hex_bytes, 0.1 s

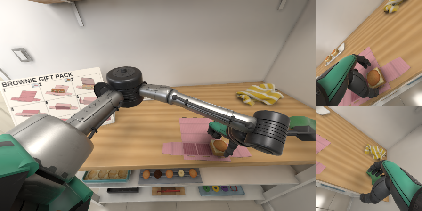R 489 204 181, 0 100 -1, 16 1 99, 69, tips 15 5 124, 21 88 126, 4 88 125, -12 89 122, -27 88 110. L 214 366 231, 0 100 1, -7 1 -100, 71, tips 15 -4 124, 24 -89 125, 7 -89 125, -10 -39 64, -21 -39 58. Base. Head 28 30. Camera 415, -4 60 80, 100 7 0

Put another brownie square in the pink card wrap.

80080080080080080047B8008008008008008008008008008008008008008008007BD797761800800800430800800800800800800800800800800800800800800800800800800800800
